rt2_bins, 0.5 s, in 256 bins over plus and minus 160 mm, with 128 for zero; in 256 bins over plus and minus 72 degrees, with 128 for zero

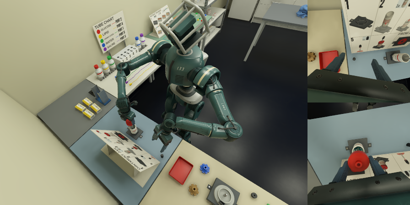R 521 -18 178, 1 1 -100, -33 94 0, 59. L 486 258 222, 43 -3 -90, -10 -100 -1, 80. Base. Camera 664 555 1060, -33 -53 -78, -78 62 -8

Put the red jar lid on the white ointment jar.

0 127 127 102 128 128 128 133 128 128 128 128 128 128 69 128 128 128
